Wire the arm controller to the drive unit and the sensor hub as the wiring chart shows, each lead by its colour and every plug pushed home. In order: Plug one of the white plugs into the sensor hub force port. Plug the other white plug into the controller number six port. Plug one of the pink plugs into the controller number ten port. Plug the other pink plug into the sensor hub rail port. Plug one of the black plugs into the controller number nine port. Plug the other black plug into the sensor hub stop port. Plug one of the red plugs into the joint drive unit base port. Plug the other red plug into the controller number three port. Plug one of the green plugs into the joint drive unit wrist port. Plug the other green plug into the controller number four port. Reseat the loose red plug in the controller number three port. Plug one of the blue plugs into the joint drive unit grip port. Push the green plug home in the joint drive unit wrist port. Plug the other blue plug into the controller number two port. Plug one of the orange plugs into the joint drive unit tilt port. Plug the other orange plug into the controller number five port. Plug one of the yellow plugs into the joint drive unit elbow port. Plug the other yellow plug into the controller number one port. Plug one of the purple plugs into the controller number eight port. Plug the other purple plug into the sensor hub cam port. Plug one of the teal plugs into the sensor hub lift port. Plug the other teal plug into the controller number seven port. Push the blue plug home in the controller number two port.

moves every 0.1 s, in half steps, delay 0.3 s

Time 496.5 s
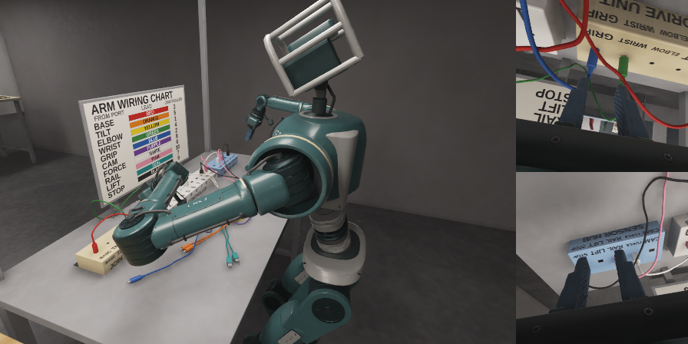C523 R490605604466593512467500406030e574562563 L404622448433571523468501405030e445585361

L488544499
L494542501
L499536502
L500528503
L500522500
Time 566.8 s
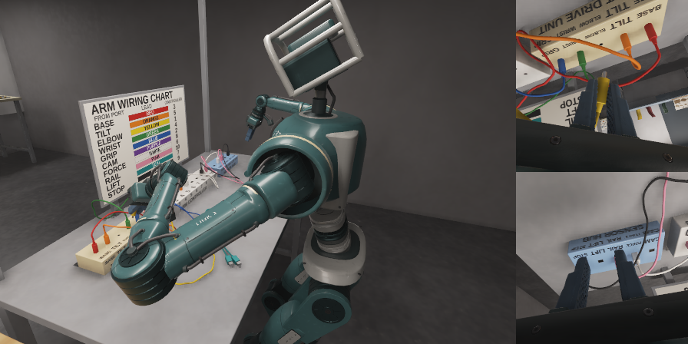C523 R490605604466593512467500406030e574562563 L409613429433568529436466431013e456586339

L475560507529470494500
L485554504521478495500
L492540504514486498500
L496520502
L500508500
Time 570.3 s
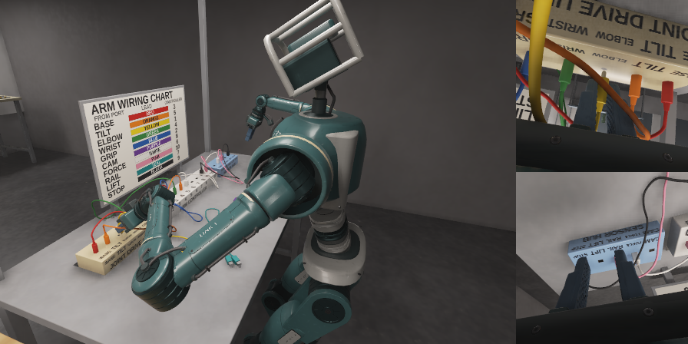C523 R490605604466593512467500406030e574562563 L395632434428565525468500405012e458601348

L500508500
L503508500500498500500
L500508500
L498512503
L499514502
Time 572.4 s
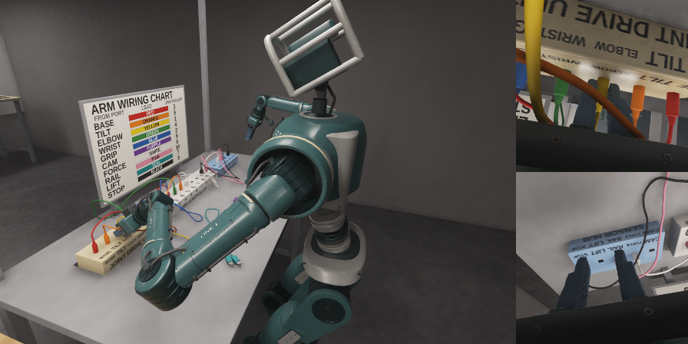C523 R490605604466593512467500406030e574562563 L392636435426563524469500405013e458603351

L500500500500500500517
hold
hold
hold
L503500500
L512500497499502494500
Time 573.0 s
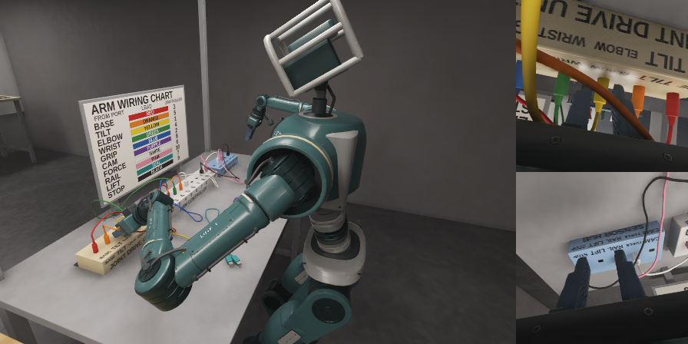C523 R490605604466593512467500406030e574562563 L393636435426563524469500405027e458603350

L522496494499502492500
L536478489499500492500
L547466487497500488500
L560458487492500477500
L566460492487500463500
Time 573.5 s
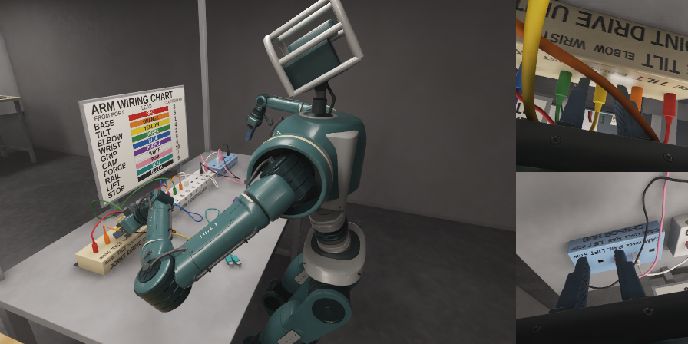C523 R490605604466593512467500406030e574562563 L395635434429565525468501405030e458603349

L566472504483500450500
L562488521480500440490
L554498538477500433500
L549502549477500431500e457476605
L545504553477500431500e458458603
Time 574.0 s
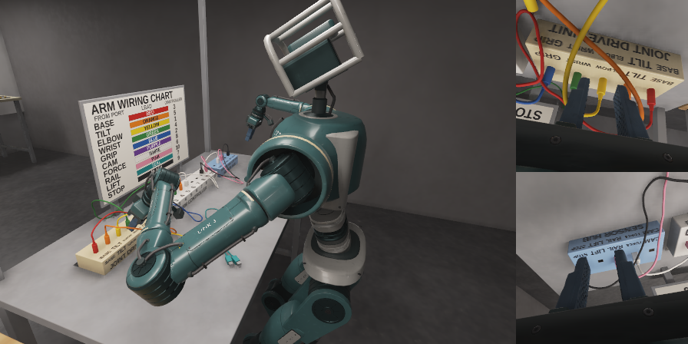C523 R490605604466593512467500406030e574562563 L410627432448583518468501405030e455598350

L542506554477500433500e464444595
L541508553479500435500e473444597
L540514547479500435500e486452599
L537526535481500441500e498470593
L531536523484500451500e506482582
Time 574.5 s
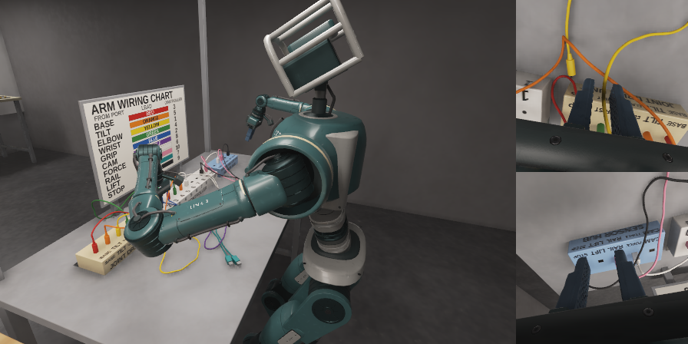C523 R490605604466593512467500406030e574562563 L422627442499600500469500405020e444590375

L523536512489500462500e511492566
L515526506492498474500e510498550
L508514503e507500525
L503506500498500496500e504498505
L498502499500500500500
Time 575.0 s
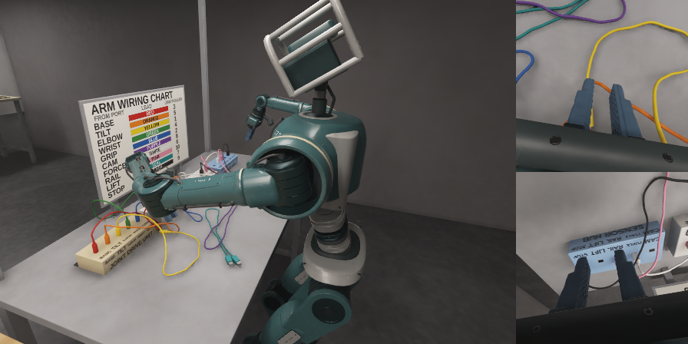C523 R490605604466593512467500406030e574563563 L432634452551584483468500405020e444582398

hold
hold
hold
L516504499504504508500
L536508499507508518500e486496445
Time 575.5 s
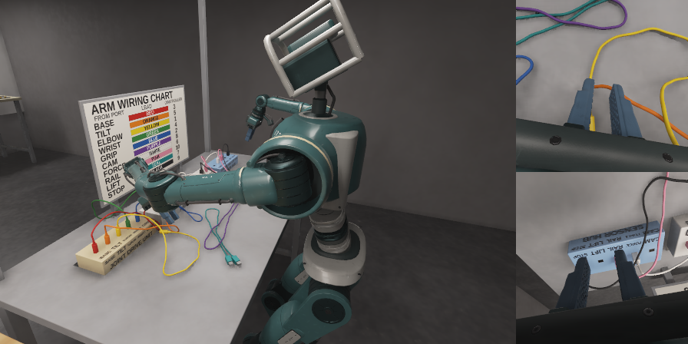C523 R490605604466593512467500406030e574563563 L432636452556581481469500405020e445582402

L551516495511512526500e484494431
L554524495513514530500
L544536495511512528500
L530544497511510523500
L517546498506508515500
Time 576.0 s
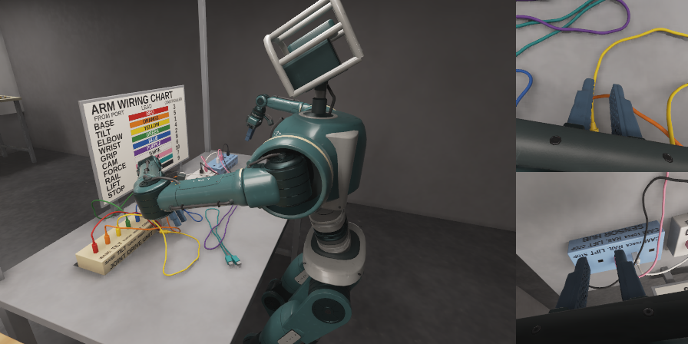C523 R490605604466593512467500406030e574562563 L439637452546587482464500407020e443581393

L511542498
L506530499500502503500
L503520500
hold
hold
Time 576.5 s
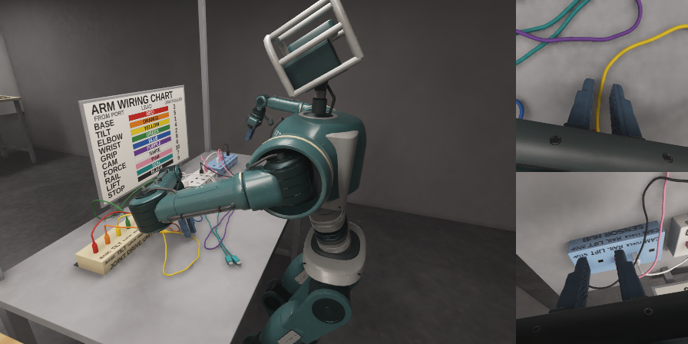C523 R490605604466593512467500406030e574563563 L446649450528595486456500410020e443585385

L500500500500500500480
hold
hold
hold
hold
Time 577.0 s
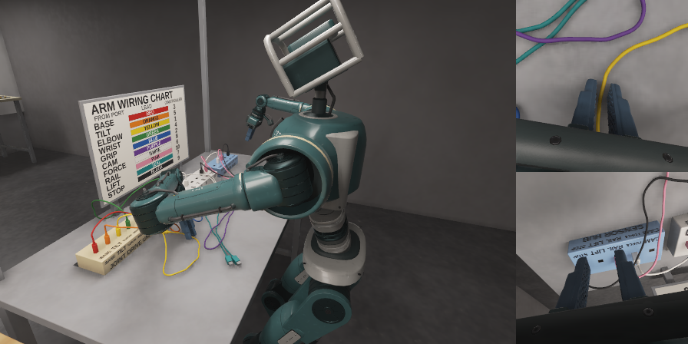C523 R490605604466593512467500406030e574563563 L446651450528595486455500410010e443586385

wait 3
L509498492503506502500
L518496483505512504500
L527494473507520508500
L533494465508526509500
L535494456510532510500
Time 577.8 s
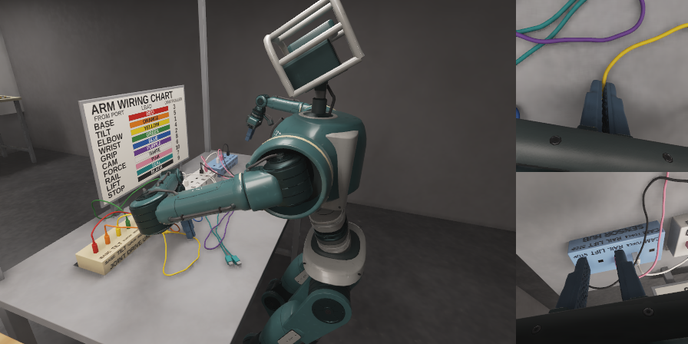C523 R490605604466593512467500406030e574563563 L447650450527595486454500411003e443586384

L533494452513538512500e501486441
L524494448518544513500e504482431
L512494444523548512500
L500494443525552513500
L494494441526556515500
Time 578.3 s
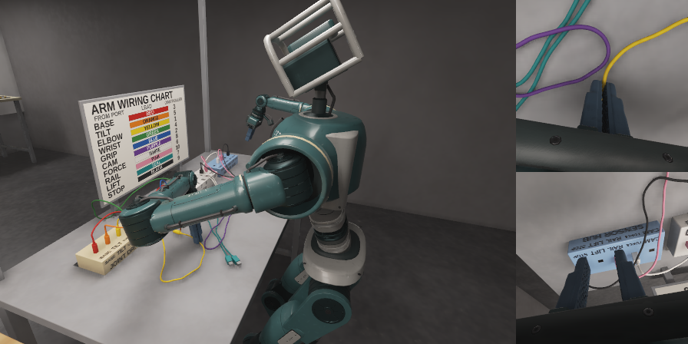C523 R490605604466593511467500406030e574562563 L455649440515598490433502426003e443585371

L489496434525556513500
L485500429523554512500
L480504426520550510500
L477506423517546508500
L476508425514540505500
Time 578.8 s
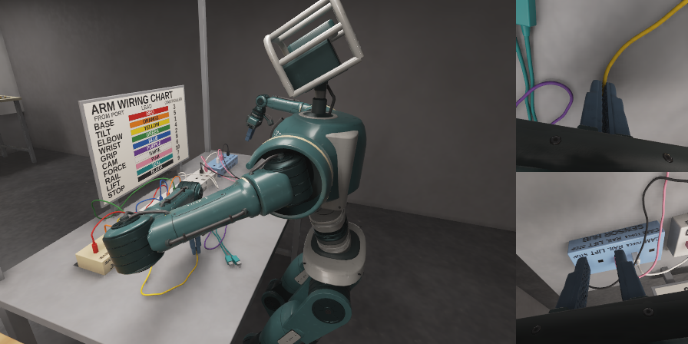C523 R490605604466593511467500406030e574563563 L455647425502600509406505466003e449580346

L477510431510536503500
L479510445509528502500
L484506461506520502500
L493504480502510501500
hold
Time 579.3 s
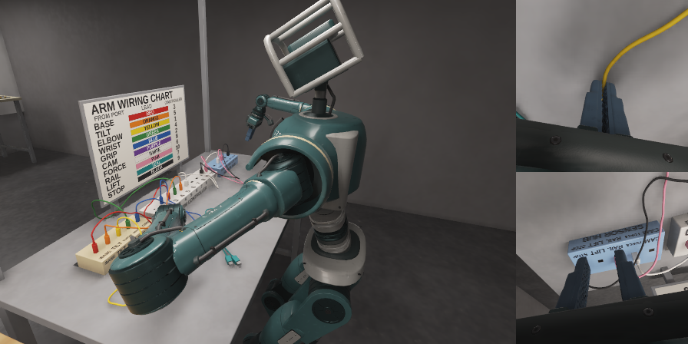C523 R490605604466593511467500406030e574563563 L449649405502597523400501506003e465573323

hold
L498502499
hold
L498502499500500500500
L500502500500500500527
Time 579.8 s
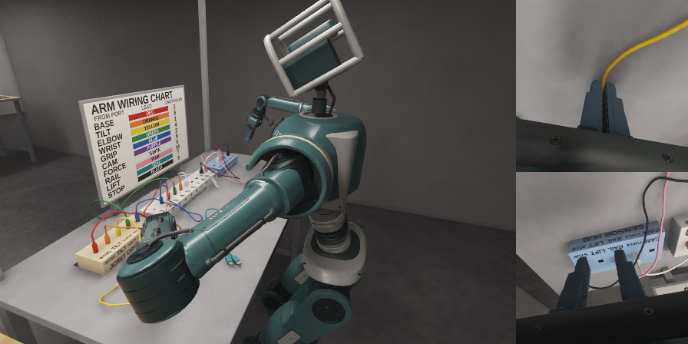C523 R490605604466593512467500406030e574563563 L447650400504597526401500515003e469572319

hold
hold
L500500500
hold
hold
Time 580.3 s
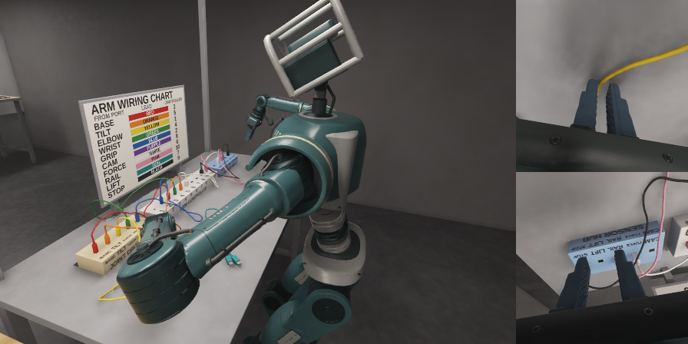C523 R490605604466593512467500406030e574563563 L447650400504597526401500515016e469572319

hold
L500490500
L500476497
L498460493500498500500
L499448492501494498500
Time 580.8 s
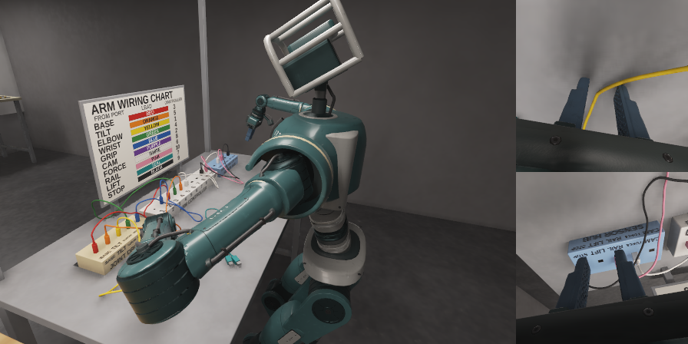C523 R490605604466593512467500406030e574563563 L447650400504597526401500515030e469572319

L499442492502486494500
L499444494502474491500
L498450499502460487500
L502460501506446482500
L502472504507438478500
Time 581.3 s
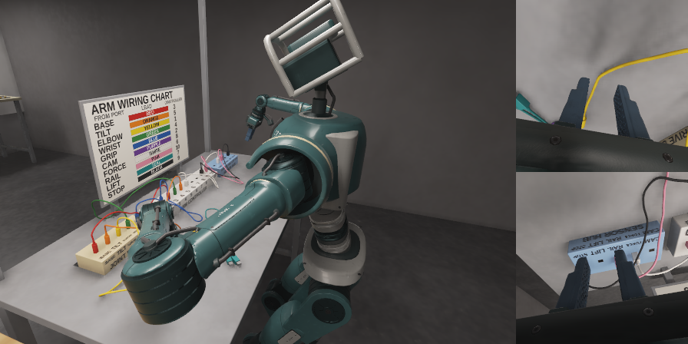C523 R490605604466593512467500406030e574563563 L447639398504596526401502510030e472568316

L502482511506434475503
L501490516506432475500
L501494518506432472495e497496500
L503496520506432472500e496494502
L501496523507432470500
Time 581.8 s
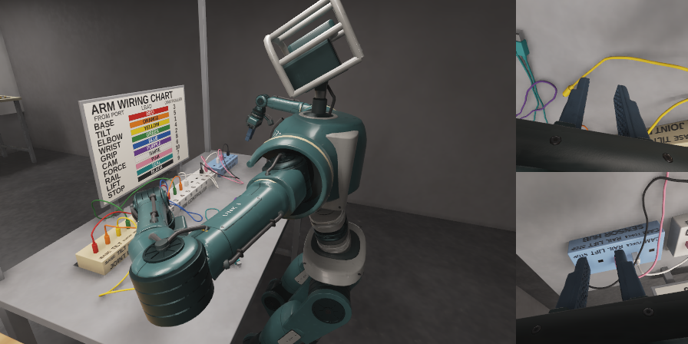C523 R490605604466593512467500406030e574563563 L447630399506594533409519463033e476566314

L503498522505432469500
L502498521505434466500
L503496520505434466500
L502496521505434466500
L503496522505436464500
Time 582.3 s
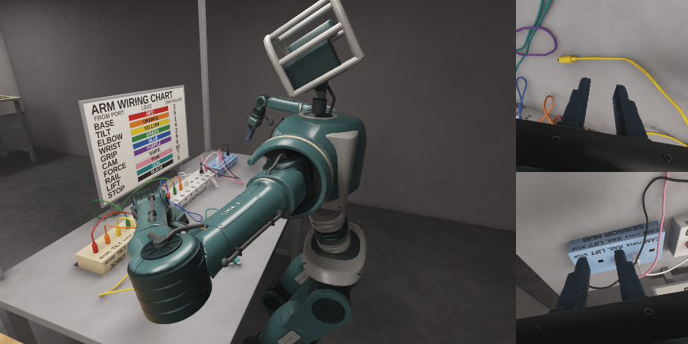C523 R490605604466593512467500406030e574563563 L448629405507591542455540420028e475566314

L503498522506436462500
L502498521504436461500
L502498521504438461500
L502498521504438461500
L502502521504438458500
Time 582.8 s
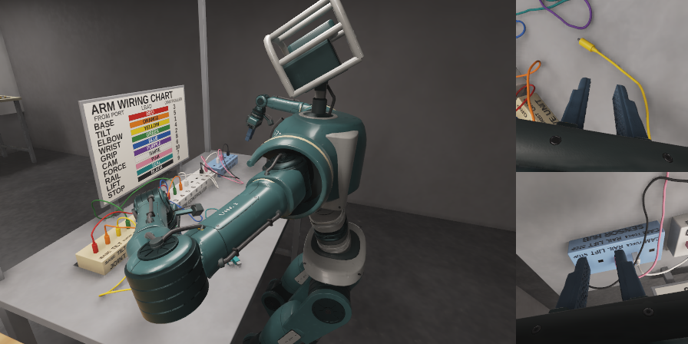C523 R490605604466593512467500406030e574563563 L448628410509586550520548414028e474567315

L503510520504440458500
L504520518503440455500e491504508
L504526515502444457500e491500506
L499530514503450462500e491508508
L500528510504458468500e496512505
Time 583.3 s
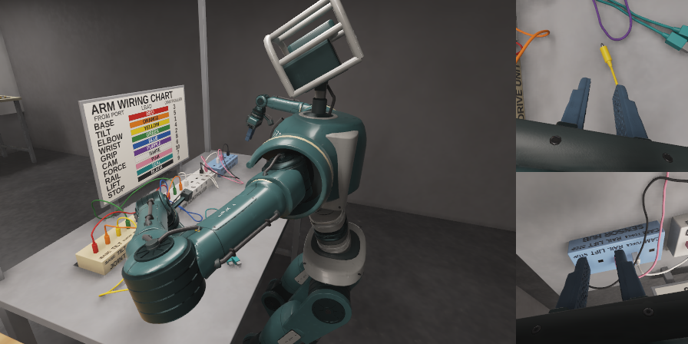C523 R490605604466593512467500406030e574563563 L449628416509581558577531444028e472568316

L502522507502468474500
L500512503501482486500
L502504501499494494500
hold
L500500500500500500500
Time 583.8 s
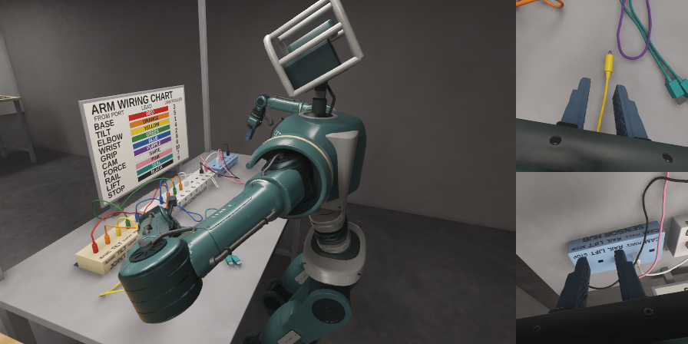C523 R490605604466593512467500406030e574563563 L449635419510577563598502482028e470570318

hold
L504508511497498500500
L510518527493498502500
L515530541489498502500
L517540548486496502500
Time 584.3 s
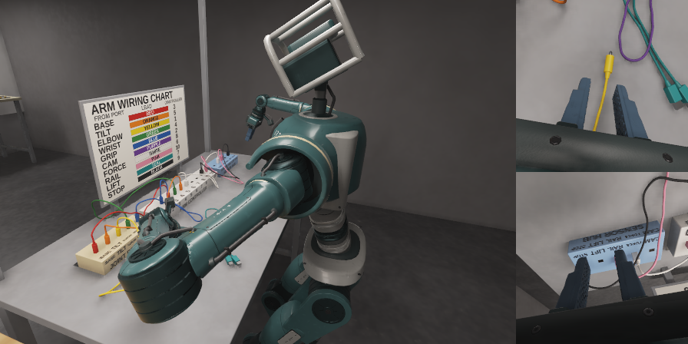C523 R490605604466593512467500406030e574563563 L450636419510577563599499485028e470570318

L515544544488496503500
L511542536492496501500
L506536522494498501500
L505528514
L502518507
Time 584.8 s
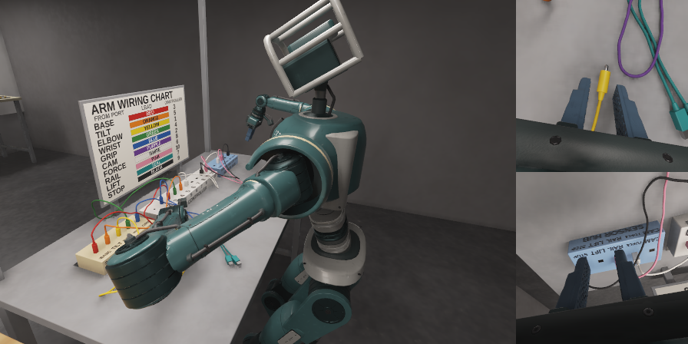C523 R490605604466593512467500406030e574563563 L453645430507583556599500488028e461576328

hold
L500502500500500500472
hold
hold
hold
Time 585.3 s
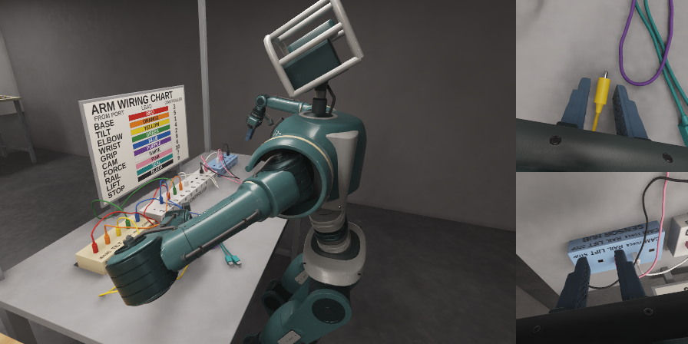C523 R490605604466593512467500406030e574563563 L454650433506584554599500489028e458579332

hold
hold
L500488500500502503500
L500472497499502504500
L498454499498506509500e499474492
L499444502499510514500
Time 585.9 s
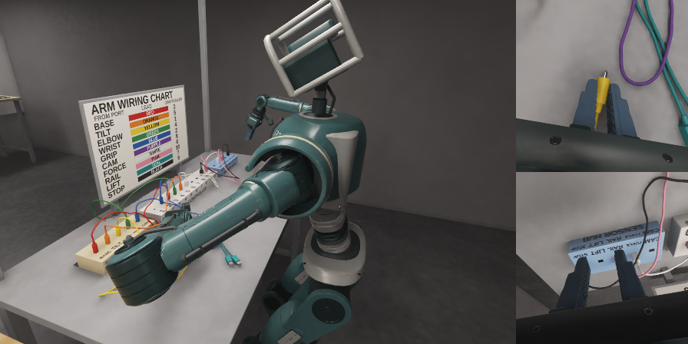C523 R490605604466593512467500406030e574563563 L454650432506584554599500489013e458579332

L495440514497518525500
L493440527493526537500
L492444541490534547500
L491448548488538553500
L489452552485540554500e452474571
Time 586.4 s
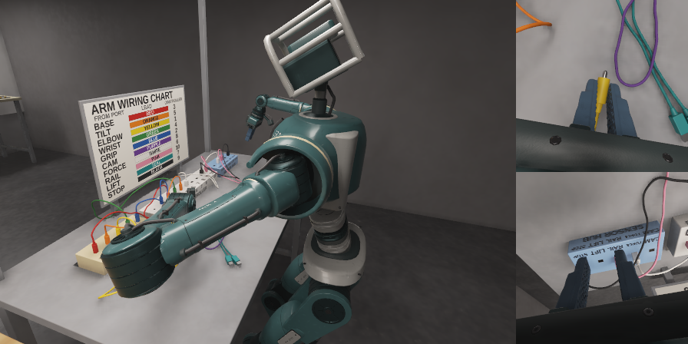C523 R490605604466593512467500406030e574563563 L454637434499585553597514478013e457574331

L486452552481540556500
L483456552477542555500
L479462555475542554500
L467474551472540551500
L458486546469538552500e480462587
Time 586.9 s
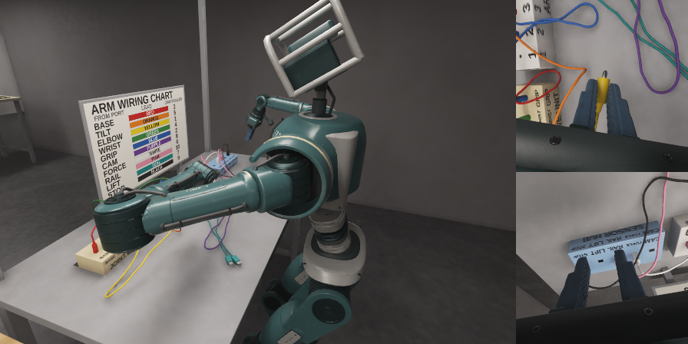C523 R490605604466593512467500406030e574563563 L451624447475585545566550444013e446568347

L447494545466538552500e487462585
L441500546465538551500e492466578
L439506545463536547500e497472578
L440512540461534546500e501478576
L437516538461530543500e503484567
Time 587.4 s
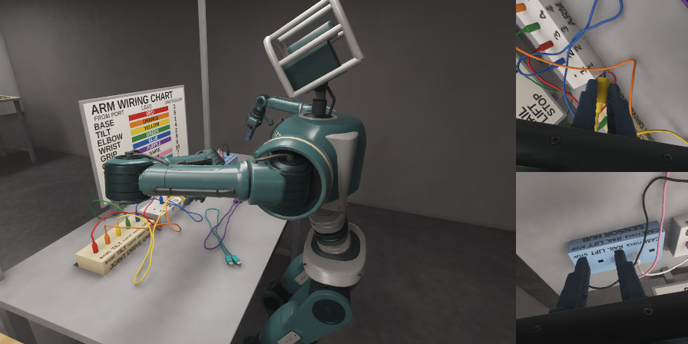C523 R490605604466593512467500406030e574563563 L440619460450579536514549414013e440559371

L434520536464526538500e507490565
L435526531469520529500
L438528526476516522500
L450528517484510515500
L464522511490506510500
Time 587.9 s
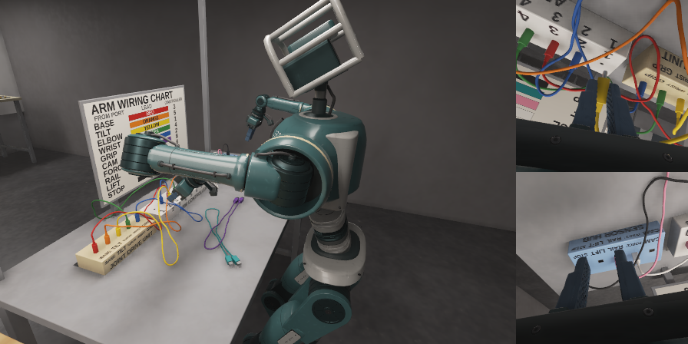C523 R490606604466593512467500406030e574563563 L424623470430566528476515404013e440554390

L481512506495504504500
hold
hold
hold
L497510500502500504500
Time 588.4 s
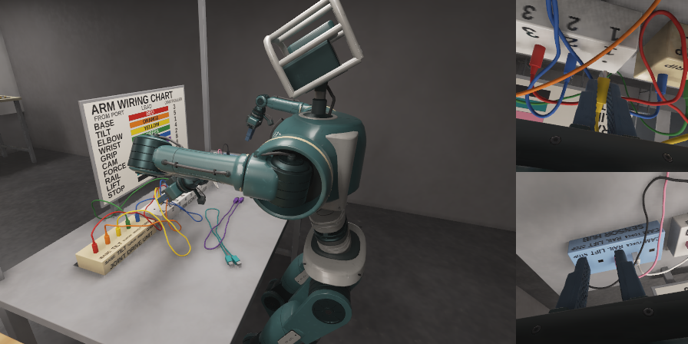C523 R490605604466593512467500406030e574563563 L414628474426562526468501405013e441557396

L496518502503500510500e502514514
L490520503503500512500
L485514506506500512500
L480510507504500508500
L477506508
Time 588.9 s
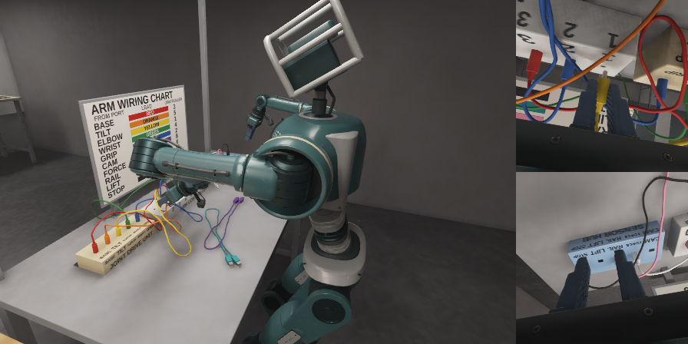C523 R490605604466593512467500406030e574563563 L413631474423558527468501405013e441558397

L477502508
L481504509
L486504505
L493506502
L497508500
